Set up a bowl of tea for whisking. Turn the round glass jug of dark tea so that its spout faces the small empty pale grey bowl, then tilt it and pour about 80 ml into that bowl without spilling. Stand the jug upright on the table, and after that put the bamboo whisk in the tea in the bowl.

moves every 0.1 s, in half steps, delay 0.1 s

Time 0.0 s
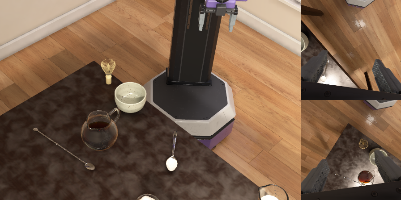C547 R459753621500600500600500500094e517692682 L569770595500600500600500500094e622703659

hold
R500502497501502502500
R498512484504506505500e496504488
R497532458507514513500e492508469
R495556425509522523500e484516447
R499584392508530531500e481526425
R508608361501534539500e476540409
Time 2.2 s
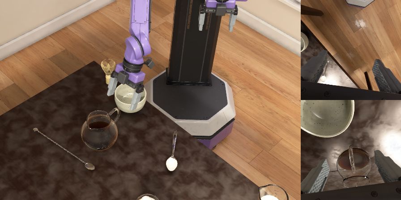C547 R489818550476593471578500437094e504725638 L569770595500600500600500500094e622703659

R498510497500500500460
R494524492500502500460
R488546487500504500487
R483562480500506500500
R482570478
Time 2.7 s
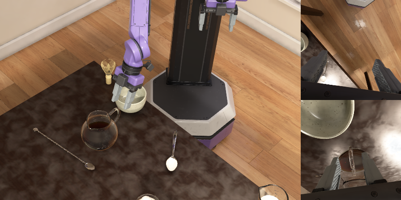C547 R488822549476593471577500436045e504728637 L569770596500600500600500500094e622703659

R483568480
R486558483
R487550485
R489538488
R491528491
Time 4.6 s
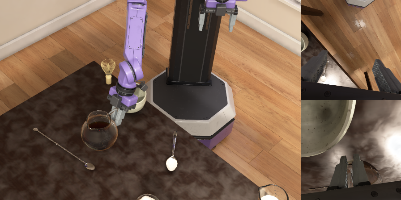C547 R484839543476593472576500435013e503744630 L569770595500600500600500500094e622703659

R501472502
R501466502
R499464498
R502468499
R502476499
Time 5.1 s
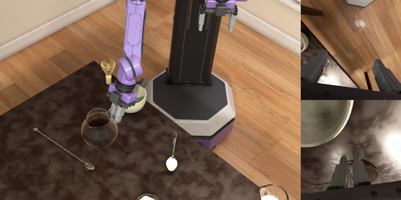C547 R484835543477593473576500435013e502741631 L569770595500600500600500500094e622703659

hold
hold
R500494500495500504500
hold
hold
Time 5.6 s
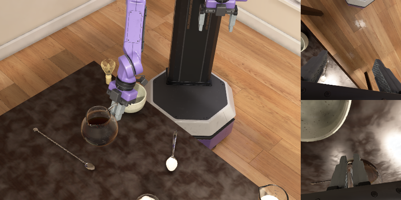C547 R484833543476593472576500435013e502740632 L569770595500600500600500500094e622703659

hold
hold
hold
hold
R502492499
hold
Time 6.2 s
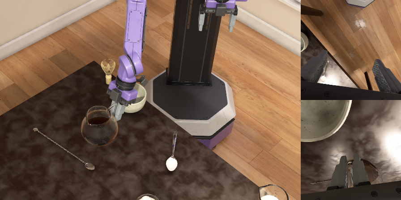C547 R484833543476593472576500435013e502739632 L569770595500600500600500500094e622703659

hold
hold
R499492506497498502500
R497486510497494502500
R493476517497488502500
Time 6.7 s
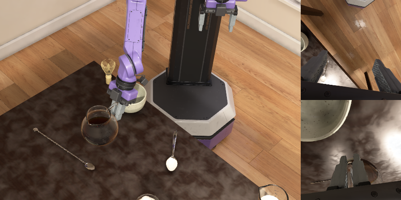C547 R484832544476593471576500436013e502739632 L569770595500600500600500500094e622703659

R489470525498480504500
R485466531498472504500
R480466534500466503500
R479468535498462501500
R476470535498462501500
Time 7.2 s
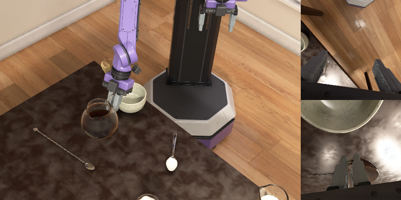C547 R481826549481593467587500451013e497730637 L569770595500600500600500500094e622703659

R476474535498460501500
R475474533498460501500e423486543
R475478530498458501500e421494545
R474478529497458502500e424500545
R474480529497460502500e431502545
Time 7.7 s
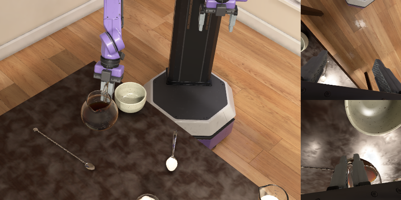C547 R475822556493593464598500481013e481725646 L569770595500600500600500500094e622703659

R475480530497460502500e431510545
R474480529497460500500e436514544
R474482529497458500500
R473484527497458500500
R474486526497460500500
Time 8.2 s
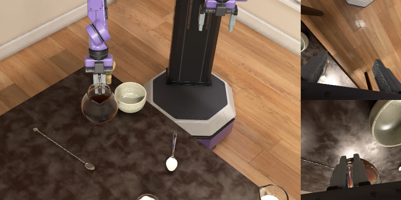C547 R469819563504593463599501513013e467727656 L569770595500600500600500500094e622703659

R475486523497460500500
R475488523497460500500
R475490520496460501500
R475490520496460501500
R477490519497460500500
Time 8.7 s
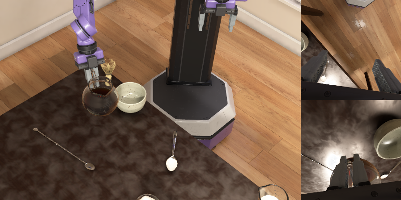C547 R463817568516593467590501544013e456734664 L569770595500600500600500500094e622703659

R477490516497460500500
R481492514497460500500
R481494514497460500500
R481494511497460500500
R483494510497458500500
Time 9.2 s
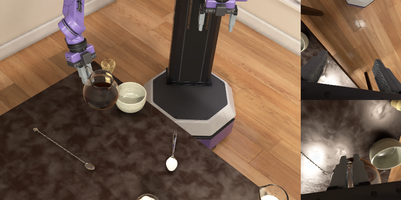C547 R459816572525593473572501570013e452740666 L569770595500600500600500500094e622703659

R484494509497458500500
R486494508499460498500
R487494507499460498500
R491496504499460498500
R492496503499460498500
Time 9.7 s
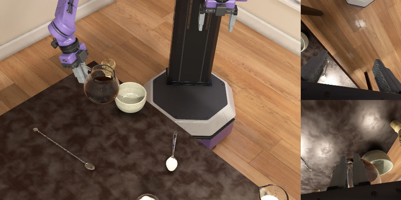C547 R455816573532593483546501589013e453744663 L569770595500600500600500500094e622703659

R494498502499460498500
R493496500499460498500
R494498499499460498500
R496496498499462498500
R499498498499468498500
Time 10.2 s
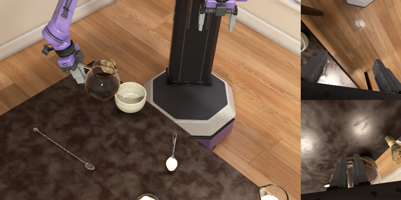C547 R453816573536593494515500599013e457747656 L569770595500600500600500500094e622703660

R500496500499476498500
R502496499499484498500
R500496500499492496500
hold
hold
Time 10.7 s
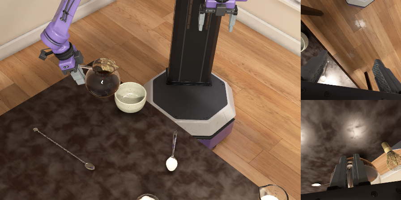C547 R453817573536593499500501600013e460750651 L569770595500600500600500500094e622703659

hold
R502494503501500494500
hold
hold
hold
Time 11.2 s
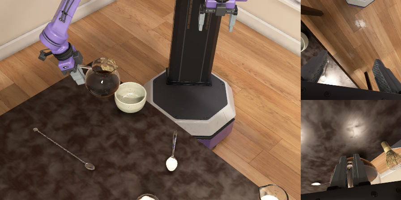C547 R453817573538593500500500600013e461750651 L569770595500600500600500500094e622703659

hold
hold
R504494505
hold
R504494505
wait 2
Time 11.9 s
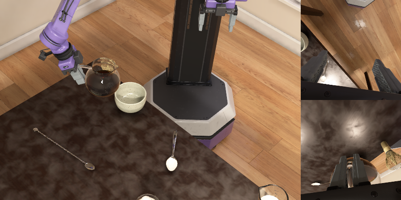C547 R453817573537593500500500600013e460750651 L569770595500600500600500500094e622703659

hold
R504490502501500504500
R501482502499498513500
R504472502500498524500
R504464502499498533500e497456520
R507462503501498539500e502452520
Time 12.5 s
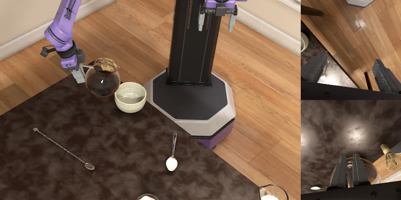C547 R453814573527596500500500600013e460747652 L569770595500600500600500500094e622703659

R507462503501498539500e507456513
R510462503501498539500e515452507
R511462502501500539500e520454503
R514462502500498542500e524454500
R514462502500498542500e529456496
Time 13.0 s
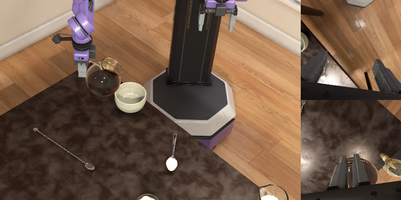C547 R454807573493600501499499600013e462736655 L569770595500600500600500500094e622703659

R517464503499498540500e533458491
R518468502501500539500e539460489
R520472503501500539500e544464483
R521472502500500542500e550466481
R523474501500500542500e556468479
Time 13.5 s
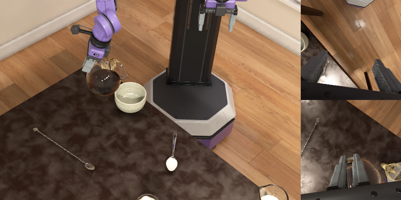C547 R457801573461592501499499600013e470726653 L569770595500600500600500500094e622703659

R526474501500500542500e558474475
R524478502501500539500e560478474
R524480502501500536500e558484478
R518482502499500530500e552488480
R518486502500500524500e543494484
